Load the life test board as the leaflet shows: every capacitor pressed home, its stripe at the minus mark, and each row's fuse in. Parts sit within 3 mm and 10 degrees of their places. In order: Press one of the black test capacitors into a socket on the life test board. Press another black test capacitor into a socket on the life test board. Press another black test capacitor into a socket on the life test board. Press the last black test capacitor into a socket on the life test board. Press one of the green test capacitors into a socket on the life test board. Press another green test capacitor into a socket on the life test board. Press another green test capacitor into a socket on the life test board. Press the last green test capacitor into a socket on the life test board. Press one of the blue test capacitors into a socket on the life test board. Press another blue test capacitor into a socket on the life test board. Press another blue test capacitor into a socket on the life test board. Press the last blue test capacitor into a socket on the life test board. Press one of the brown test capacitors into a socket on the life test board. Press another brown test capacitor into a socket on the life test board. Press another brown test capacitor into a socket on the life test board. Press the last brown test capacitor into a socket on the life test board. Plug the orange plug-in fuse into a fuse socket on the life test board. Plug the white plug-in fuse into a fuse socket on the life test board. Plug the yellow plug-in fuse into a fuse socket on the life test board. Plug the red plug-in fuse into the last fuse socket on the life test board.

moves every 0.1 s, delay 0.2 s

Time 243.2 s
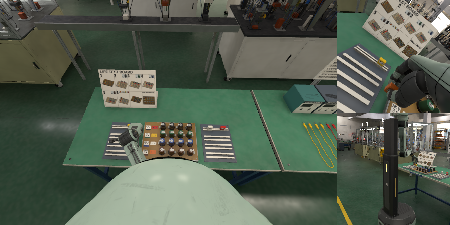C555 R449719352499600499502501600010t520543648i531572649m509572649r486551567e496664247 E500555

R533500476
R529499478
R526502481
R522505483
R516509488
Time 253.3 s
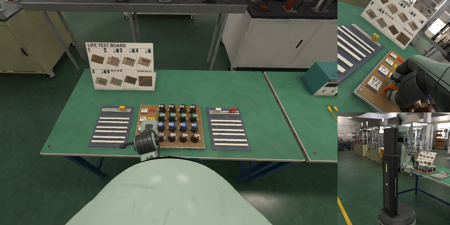C555 R471677336498600505498495600010t520543648i531572649m509571649r486551567e503663231 E500555

R500510500
R500510500
R500510500
R500500501t503528488i498487495m499487494
R500500500
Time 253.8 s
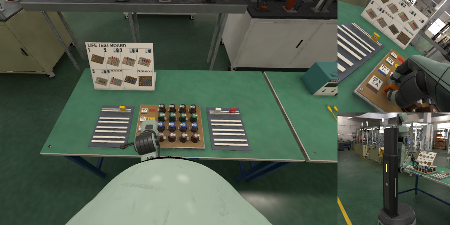C555 R471678336498600505498495600010t520543648i531572649m509571649r486551567e503663231 E500555

hold
hold
hold
hold
Rt502520493i498491497m499490496
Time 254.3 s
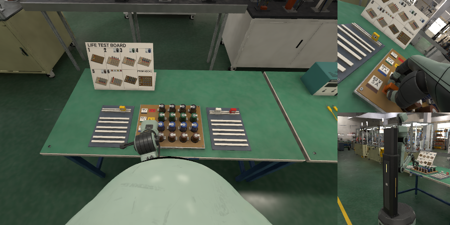C555 R471678336498600505498495600010t520543648i531572649m509571649r486551567e503663231 E500555

Rt500506498i499497499m500497499
Rt500499500i500501500m500501500
hold
Ri500501500m500501500
Rt500500499i500501500
Rt500497500i500503500m500503500
Rt500491500i500508500m500508500r500499504
Rt500490501m499508500r500499506
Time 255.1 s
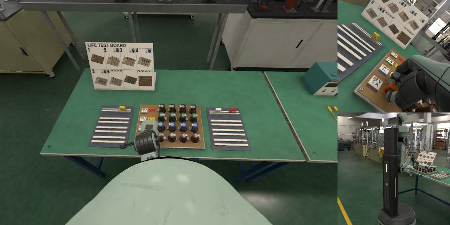C555 R471678335498600505498495600015t520540648i531575650m509574650r486551567e503663230 E500555

Rt500493500i500504500m499505500r500499507
Rt500498500r500499507
Ri500499500r500499506
Rr500499504
Rr500499502
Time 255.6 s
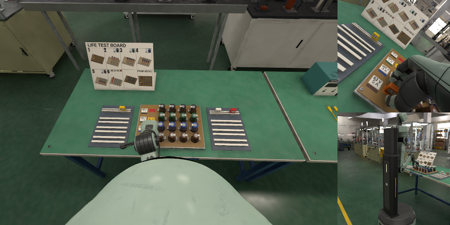C555 R471678335498600505498495600031t520531648i531582650m508581650r487549577e503663230 E500555

hold
hold
R500496500
R500490499
R500483499499500499500
R501477500
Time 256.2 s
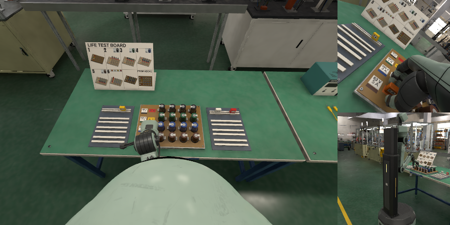C555 R471676335498600505498495600031t520531648i531581650m508581650r487548579e503663231 E500555

R506471504
R514470507
R526479512499500500500
R537491516
R543497519499501500500
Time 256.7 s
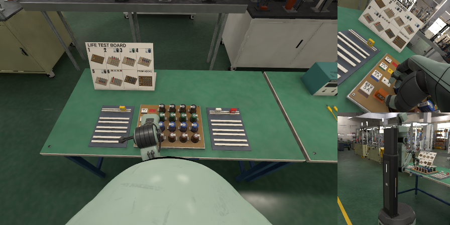C555 R476663337499600504498496600031t520531648i531581650m508582650r487548579e499664243 E500555

R545499521
R546500521
R546501521500501499500
R546501521
R546501521500501499500
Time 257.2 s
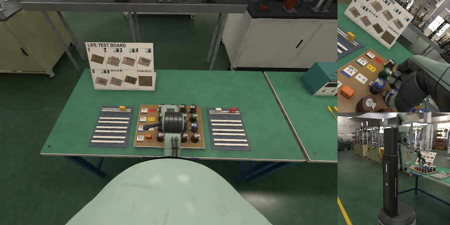C555 R500662348498600503499497600031t520531648i531581650m508582650r487548579e501663254 E500555

R546500520
R546500519500501499500
R545499519
R545498520500501499500
R545498521
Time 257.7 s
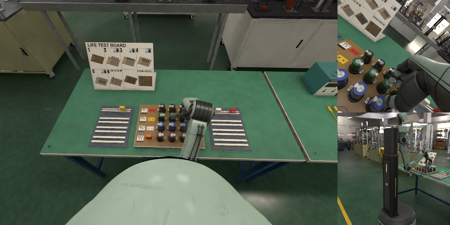C555 R526662360498600502500498600031t520531648i531581650m508582650r487548579e509660267 E500555

R545499521500502499500
R545499520
R544499519500501499500
R541499518
R538499516500501499500
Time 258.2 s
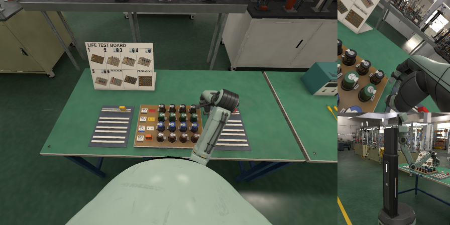C555 R551662371499600501501499600031t520531648i531581650m508582650r487548579e522654280 E500555

R531504513
R524511511
R517515508
R511515505500501499500
R506513503
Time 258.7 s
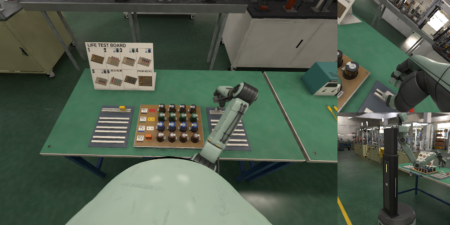C555 R569665379499600500502500600031t520531648i531581650m508582650r487548579e531648286 E500555

R504509502500500499500
R502505501
hold
hold
hold
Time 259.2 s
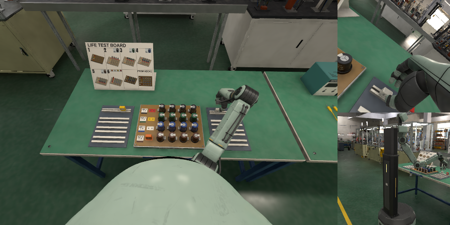C555 R572670380500600500503500600031t520531648i531581650m508582650r487548579e531648286 E500555

R500503501
R501507501
R501510500
R500510500
R500510500
